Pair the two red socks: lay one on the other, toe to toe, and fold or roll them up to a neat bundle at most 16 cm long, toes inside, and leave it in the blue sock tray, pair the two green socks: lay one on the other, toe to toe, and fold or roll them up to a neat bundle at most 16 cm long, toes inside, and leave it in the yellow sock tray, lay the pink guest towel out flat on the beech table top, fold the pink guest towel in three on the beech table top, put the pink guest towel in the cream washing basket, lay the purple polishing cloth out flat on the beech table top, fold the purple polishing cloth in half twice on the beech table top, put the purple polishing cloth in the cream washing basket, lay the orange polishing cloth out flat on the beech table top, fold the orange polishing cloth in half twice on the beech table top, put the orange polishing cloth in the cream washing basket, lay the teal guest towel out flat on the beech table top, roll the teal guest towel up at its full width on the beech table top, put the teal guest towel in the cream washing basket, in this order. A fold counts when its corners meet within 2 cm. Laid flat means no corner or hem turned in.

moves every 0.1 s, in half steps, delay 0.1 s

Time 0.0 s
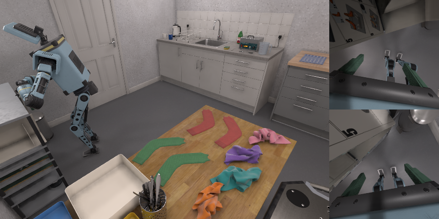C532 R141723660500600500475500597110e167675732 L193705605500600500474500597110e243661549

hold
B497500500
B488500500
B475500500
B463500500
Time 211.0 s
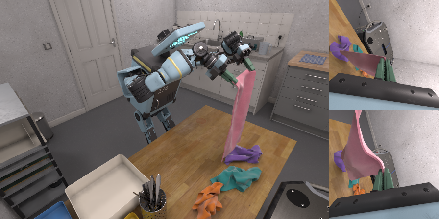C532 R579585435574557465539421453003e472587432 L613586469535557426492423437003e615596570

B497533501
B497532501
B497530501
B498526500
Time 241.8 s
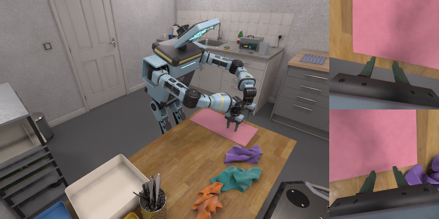C532 R612705496500600499571499429048e537634489 L648706530501600500429500571048e645630605

R500496500e500502488 Le509500501
Re500508484 Le512506503
R500500500e499514481 Le514514504
Re499512481 L502492497e514512504
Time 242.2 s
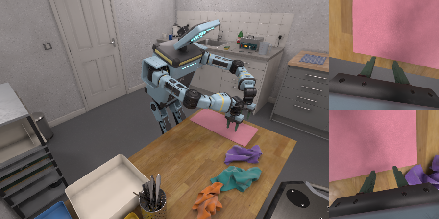C532 R612705496500600500571500429048e537636487 L647706531500600501429500571048e646631605

Re499520481 L500498500e514520504
Re499520478 Le514522504
Re500522479 Le514522504
R500498500e499524481 Le514524504
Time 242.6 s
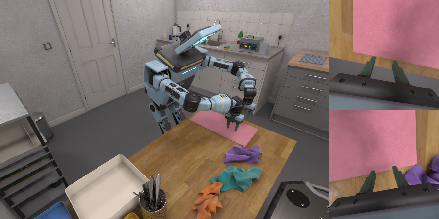C532 R612705496500600499571499429048e537639483 L648705530501600500429500570048e649635606

Re501524482 Le512524503
Re500526484 Le512526503
Re502526485 Le511528502
Re501524487 Le511528502
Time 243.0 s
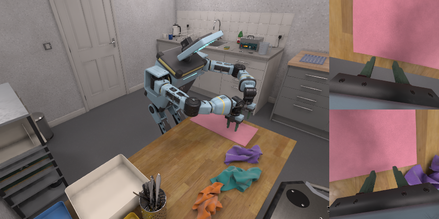C532 R612704496500600499571499429048e537645479 L648705530501600500429500570048e652640607

R500500500e503524488 L500500500e509526501
Re502524489 Le509526501
Re502524492 Le507526500
Re502522492 Le505524499
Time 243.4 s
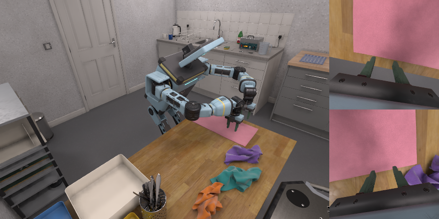C532 R612705496500600499571499429048e538650477 L648705530501600500429500570048e654646607

R500500500e502520492 Le505520499
Re501520494 Le505520499
R500500500e503518495 L500500500e504518498
Re502516497 L500502500e504516498
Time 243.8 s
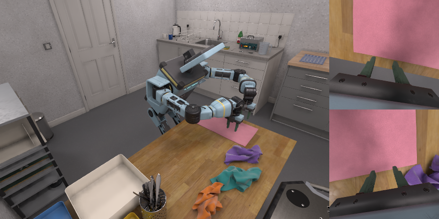C532 R612704496500600499571499429048e538655475 L648705530501600500429500571048e655651607

Re502514497 Le503514499
R500502500e502510497 Le503512499
R500504500
Re501506498 L500502500e501506498
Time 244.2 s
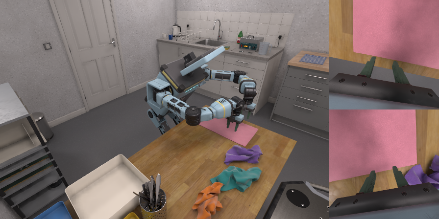C532 R612705496500600499571499429048e539658474 L648705530501600500429500571048e656654607

hold
hold
hold
hold
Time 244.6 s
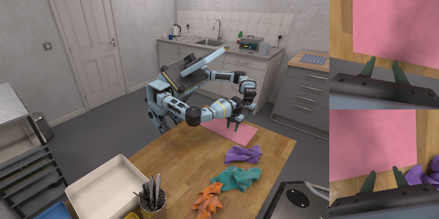C532 R612705496500600499571499429048e539658474 L647705530501600500429500571048e656654607

R510504490502500501500 L509506489502500501500
R522506478 L520508477
R530512469503500502500 L529512470501500503500
R534518464 L533516466501500503500
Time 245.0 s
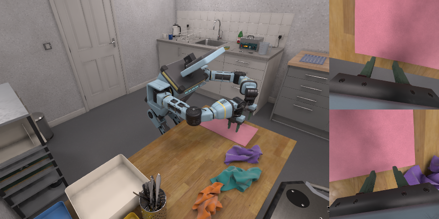C532 R614705494500600500571500429048e540658475 L649706528500600501429499571048e655655604

R541520461502500501500 L535522463
R546522457 L537526459502500501500
R546528457502500501500 L539532460502500501500
R542536460 L535536463502500501500
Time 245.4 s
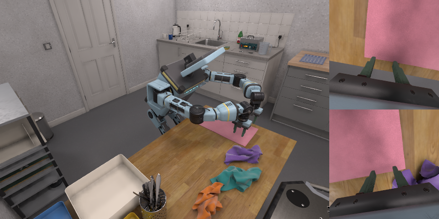C532 R623709486498600502571503429048e547659482 L657710520498600502429497570048e652657596

R534540469 L527540469502500501500
R526542476499500502500 L518542476
R516540484 L512540484500500500500
R508532493500500500500 L507536492502500501500
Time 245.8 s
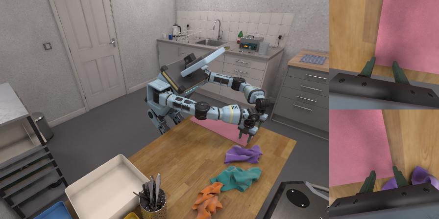C532 R630717478497600504571505429048e557661495 L663718513497600503429495571048e648661587

L502520497
R501504498
L500506500
Le501496503
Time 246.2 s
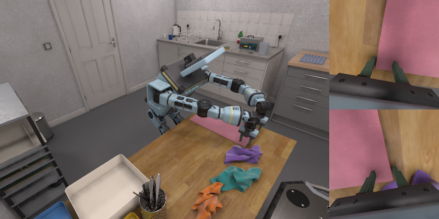C532 R631721478497600504571505429048e561661501 L664723512496600504429494571048e646663584

hold
hold
R498506499
R496508500498500499492 L500506500500500500490
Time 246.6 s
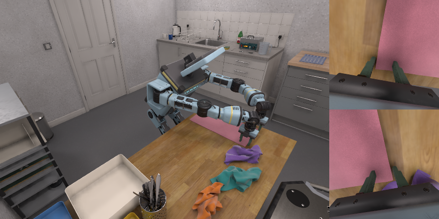C532 R631721478497600504571505429048e561661501 L664723512496600504429494571048e646662584

R493508500 L496504502500500500490
R492506502498500499490 L495504504500500500490
R493506505500500500490 L494506506
R493506505500500500494 L494506506498498499490
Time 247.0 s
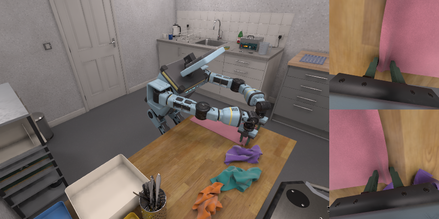C532 R630722478498600503571503429030e557663495 L663723513496600505429494571033e646662585

R493506505 L493506508500498500490
R495506504500500500493 L496506507500500500493
R495506504 L493508508
R495506504500500500493 L493508508500500500493
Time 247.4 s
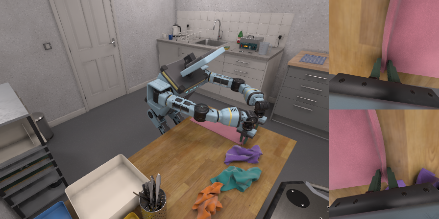C532 R628721479498600503571503429017e554664491 L662722514496600504429495570017e647662587

R494506506 L493508508
R494508506500500500496 L493510508500500500495
R494506506 L492508509502500501495
R493506505e493498489 L493510508
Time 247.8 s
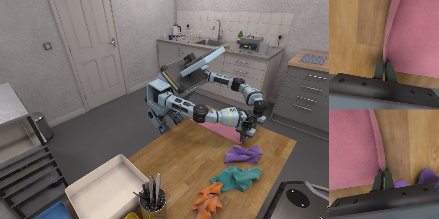C532 R627721481498600502571503430006e553664489 L661722515497600503429495570006e648662589

R495508504
L497510505
R499506502499500502509
R499506502499500502490 L498510503
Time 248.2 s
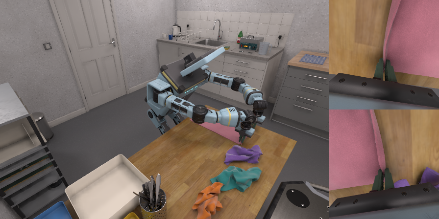C532 R627722481498600502571503429006e551664488 L660722516496600504429495570006e649662589

hold
hold
hold
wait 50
R499482502498500496500 L495484504498500496500
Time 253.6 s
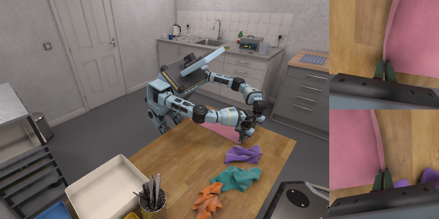C532 R626721481497600502571503429004e552664488 L660722516496600504429495570006e649662589

R497456505494500494500 L492460507494500494500
R491440508492500493500 L490444510492500493500
R488442514495500493500 L488442514492500493500e517468531
R484446516495500493500 L483446518492500493500
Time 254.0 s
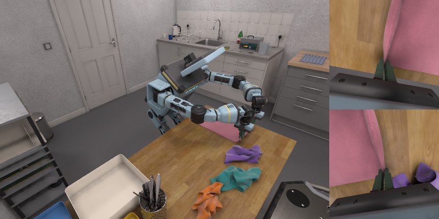C532 R625712483501600498571497429004e548661483 L658714517500600499429501570005e651660594

R479450520492500493500e471474470 L479452520493500492490
R473452526492500493500 L474454524495500493500
R469458530494500494500 L471458530494500494500
R466462531492500493500 L468460532492500493500
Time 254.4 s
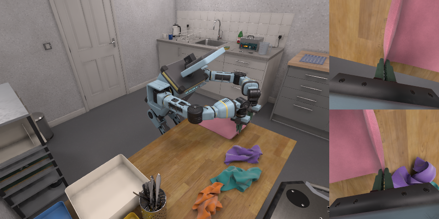C532 R620702488507600493570490430004e542656477 L654703522506600495429508570004e654654601

R464468535492500493500 L466464536492500493500
R462474538492500493500 L464470539492500493500e509482540
R461480540494500494500 L463476541492500493500
R460484541494500494500 L459484543492500493500
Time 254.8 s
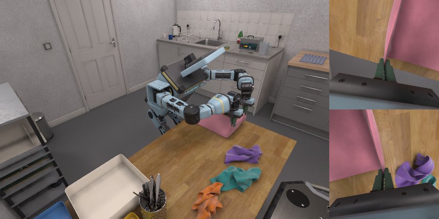C532 R612695496512598487570482431004e537653472 L646696530511599489430516570004e657651610

R461488540494500494500 L460490541494500494500
R474492524496500495500 L474494524
L491498508
L500500500
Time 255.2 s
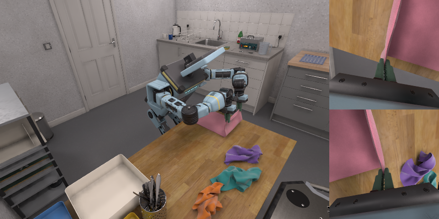C532 R605693502516597484569477431004e533652470 L639694537515598485431521569004e658650616

hold
L500500500499500497500
L500500500
hold
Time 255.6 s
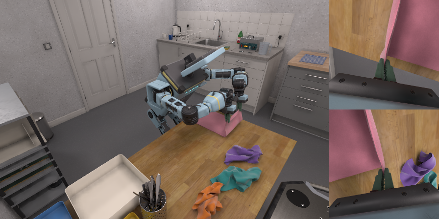C532 R606693502516598484569478431004e533652470 L639694537515598485431521569004e658650616

hold
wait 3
Re498492499
R500502500 Le499494502
L500502500
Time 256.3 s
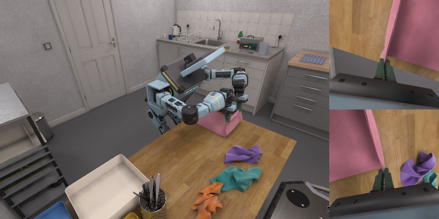C532 R606693502516598484569478431004e533651470 L639694537515598485431521569004e658650616

Re497494501 Le498490503
hold
Re497488501 Le498486503
Re496486502 Le498484503
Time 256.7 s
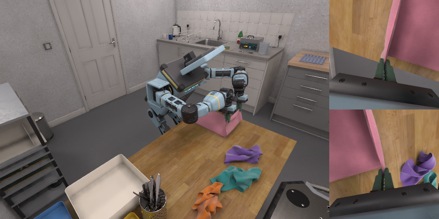C532 R606693502516598484569478431004e533650470 L639694537515598485431521569004e658648617

Re496482502 Le497480505
Re496486502 Le496484502
R500504500e495486504 L500504500e496484502
Re495478504 Le495478504
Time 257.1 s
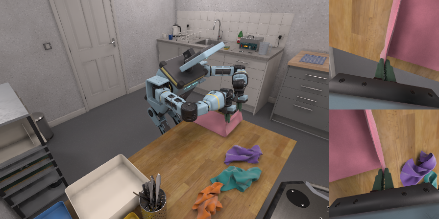C532 R606693502516598484569478431004e532647470 L639694537515598485431521569004e657644617

Re495478504 Le495476504
Re495480504 Le495478504
Re494480506 Le494478503
R500502500e496478507 L500502500e494476503
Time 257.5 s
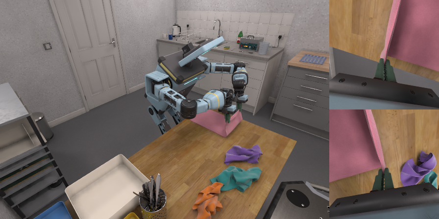C532 R606693502516598484569478431004e531642471 L639694537515598485431521569004e656639618

Re495476509 Le494474503
Re495476509 Le492474502
Re494474510 Le492472502
Re496474511 Le490472501
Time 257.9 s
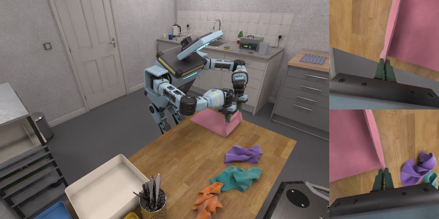C532 R606693502516598484569478431004e530637473 L639695537515598485431521569004e655634618

R500500500e495474513 Le490472501
Re494474515 Le488472500
Re494470518 Le486468501
Re495468520 Le484466500
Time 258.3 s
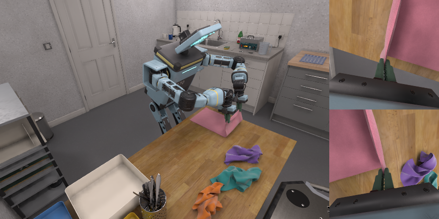C532 R606693502516598484569478431004e529631476 L639695537515598485431521569004e652628618

R500500500e494468522 Le482466499
Re495470525 L500500500e479468500
R500498500e494474522 L499498502e481474501
Re496480519 Le486480501
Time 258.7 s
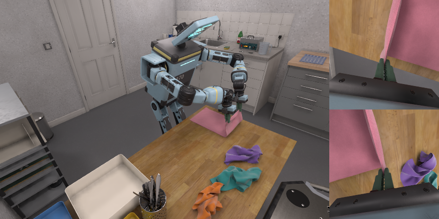C532 R606693502515598484569478431004e528625481 L639694537515598485431521569004e648621617

Re496486514 L500500500e488486500
R500496500 L503496499
R501494498e497488510 Le493488500
R500496500498500499500 L500496500
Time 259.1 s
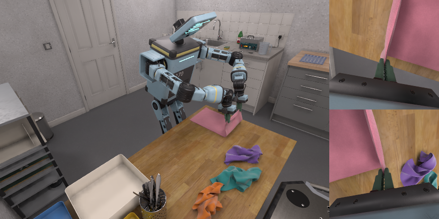C532 R605694502515598485569478431004e527621484 L639695537515598486431521569004e646617617

L502490497
R497506501
L501496498498500499500
hold
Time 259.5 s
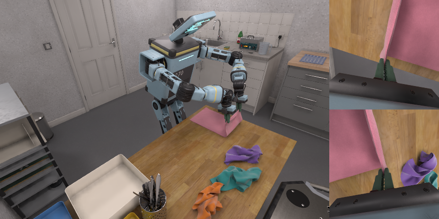C532 R605694503516598484569478431004e527621485 L639695537515598486431521569004e645617617

hold
hold
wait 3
R484498516496500495500 L480500519496500495500
R469500533492502493500 L460502537492500493500
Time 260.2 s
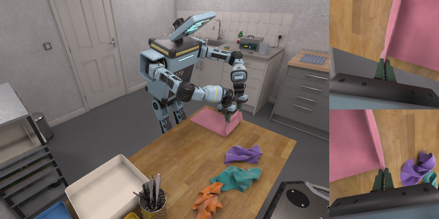C532 R605693503516597484569477431004e527620485 L639694537515598485431522569004e645616617

R462506542492502493500 L455506546491500492500
R463512541492500493500 L460510541491500492500
R460520537493500492500 L461520540492500493500
R460524537493500492500 L463526536493500492500
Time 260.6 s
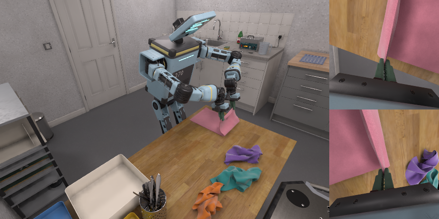C532 R597695511521595478567470432004e524622483 L630696546521595479432530567004e646618624

R464530535492500493500e492516502 L466532536493500492500e497518517
R469534530492500493500 L468538535492500493500
R473540526492500493500 L472540528492500493500
R473548526492500493500 L474546524493500492500
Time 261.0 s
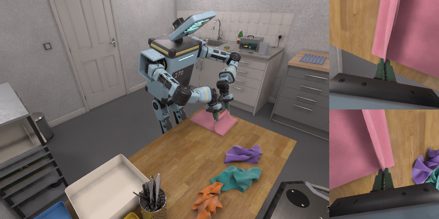C532 R590702518526593474565463434004e522626483 L622703554526593474434536566004e646622629

R480548523493500492500 L480546519492500491500
R485550519493500492500 L487548515491500492500
R490552513491500492500 L491552511492500493500
R493550508492500493500 L496552507492500493500
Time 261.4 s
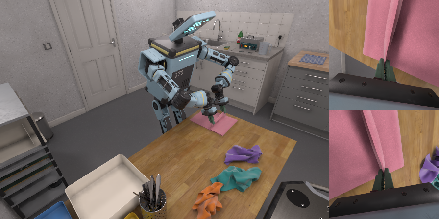C532 R586711522531590470563457435004e521634486 L619712557530590469436543563004e643631631

R496532502496500495500 L498532503
Re503502502
hold
L500500500
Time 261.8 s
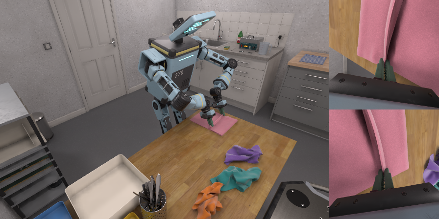C532 R585718523534588467562453437004e521638488 L618719558533588467437547562004e641636631

hold
R502496497 L501496498
R511474488 L506482494499500497500e506484494
R522452478 L511466488
R529446470 L514464483
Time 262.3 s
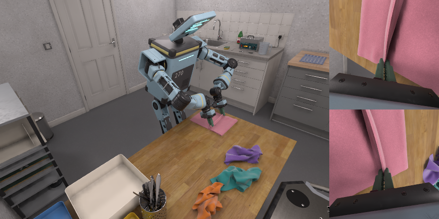C532 R586716523533588467562453437004e521637488 L618718558533588467437547562004e642635631

R529460470 L514474483
R514494483 L507496492
R500528500 L496520502
R489550512 L489534512
